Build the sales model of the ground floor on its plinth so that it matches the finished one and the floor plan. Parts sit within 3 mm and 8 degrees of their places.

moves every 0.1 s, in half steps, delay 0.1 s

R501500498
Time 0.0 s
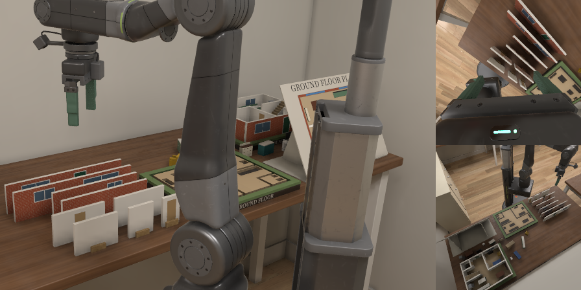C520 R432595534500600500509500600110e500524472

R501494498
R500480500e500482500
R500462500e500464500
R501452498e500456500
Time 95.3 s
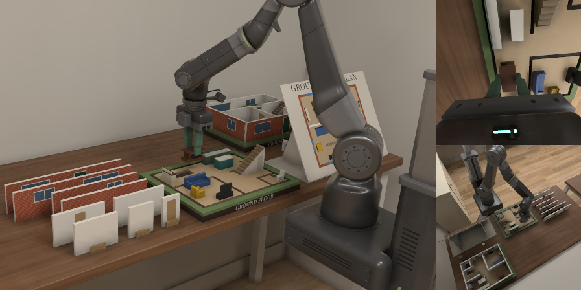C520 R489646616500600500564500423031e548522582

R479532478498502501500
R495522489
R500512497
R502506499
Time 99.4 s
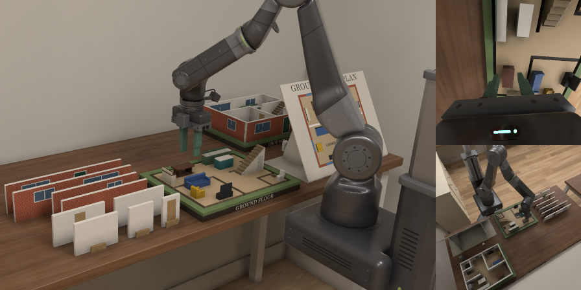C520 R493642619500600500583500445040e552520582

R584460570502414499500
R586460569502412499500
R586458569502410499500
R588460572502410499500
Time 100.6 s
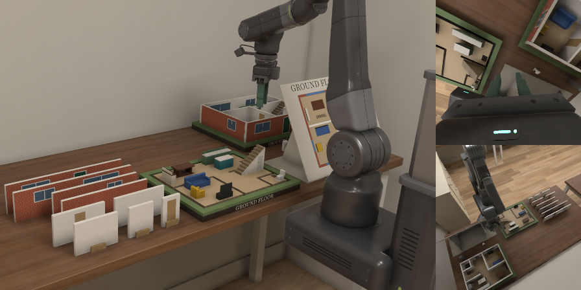C520 R544619664499600500525500597032e577514591

R593496571502408499500
R581498562502420499500
R566496551502434499500
R543498536502454499500
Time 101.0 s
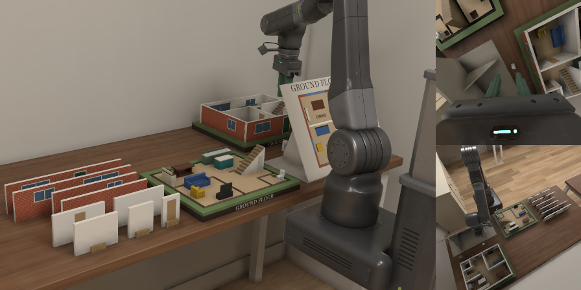C520 R563618680499600500461500592032e580516599

R525500521502472499500
R511500509502486499500
hold
hold
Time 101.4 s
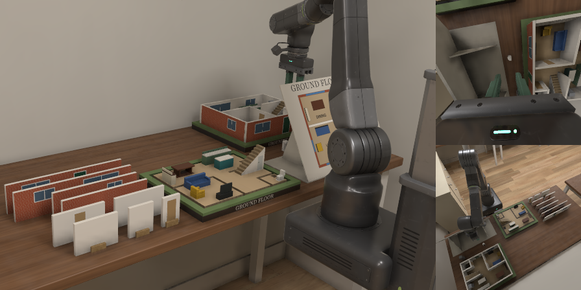C520 R570618686499600500440500580032e582518603

hold
hold
hold
R498498497
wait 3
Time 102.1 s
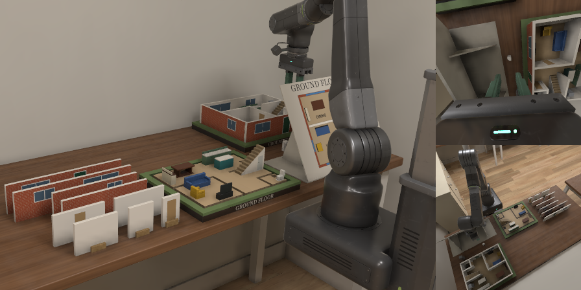C520 R570617685500600500440500580032e582517603

R498522497
R496548498
R493582500500502500500
R490606503500504500500
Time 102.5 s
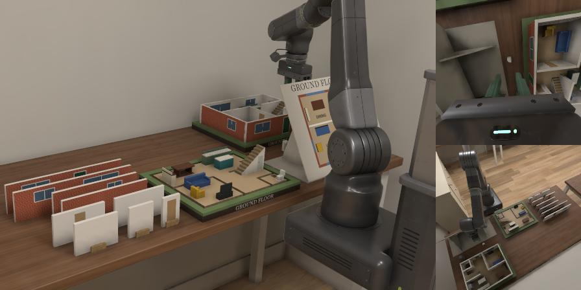C520 R569624686500600500440500580032e581518605

R491618504500506500500
R495614506
R498602501500504500500
R501586494
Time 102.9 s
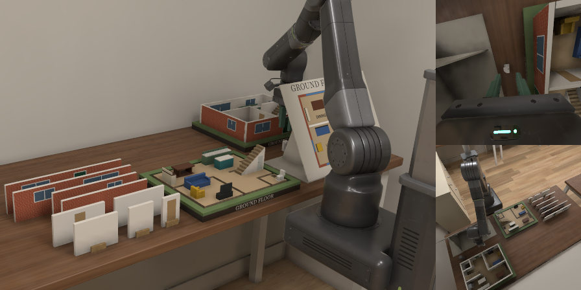C520 R567649687500600500442500582032e575526619

R500560493502502499500
R498536494502502499478
R498514497
hold
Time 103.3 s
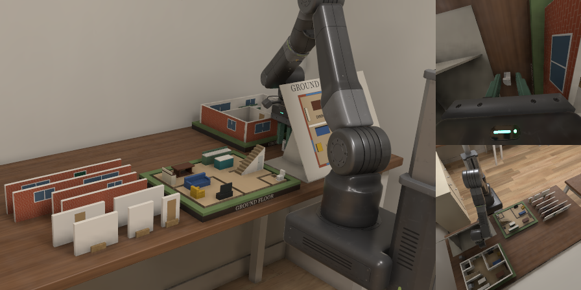C520 R567661686500600500444501583032e572531627

R500498497
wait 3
R500498497500500500490
hold
hold
R499478498
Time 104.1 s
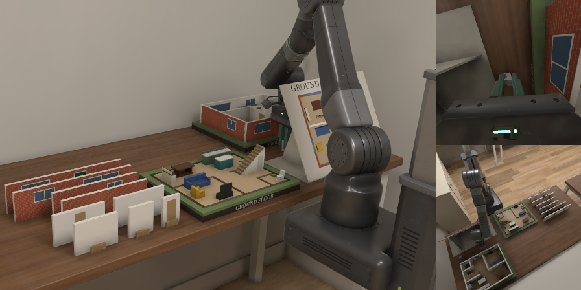C520 R567661686500600500444500583015e572532627

R499452498
R499418498
R499394498
R498376497
